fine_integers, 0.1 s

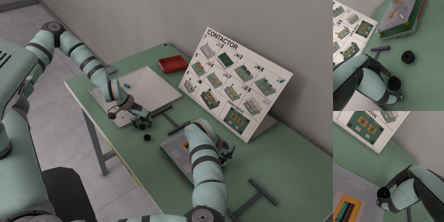R 624 -148 919, -1 0 -100, 97 -25 -1, 12, tips 14 23 104, 13 57 105, 5 36 58. L 483 162 874, 0 0 -100, -87 49 0, 26, tips 13 -13 105, 12 -66 106, 5 -37 62. Base. Camera 211 -488 1647, 36 61 -70, 86 -51 0
62380,-14822,91880,-24836,-19222,119,1173,1372,2257,10386,1281,5739,10512,539,3639,5833,48343,16159,87371,-15824,27118,-25,2584,1263,-1272,10450,1244,-6559,10576,481,-3672,6173,0,0,0

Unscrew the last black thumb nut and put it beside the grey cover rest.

62412,-14849,91904,-20773,-23468,18,0,1274,3099,10186,1384,4718,10311,529,3635,5663,48338,16194,87356,-15827,27118,-32,2546,1248,-1266,10450,1239,-6475,10573,476,-3639,6146,4,-2,0
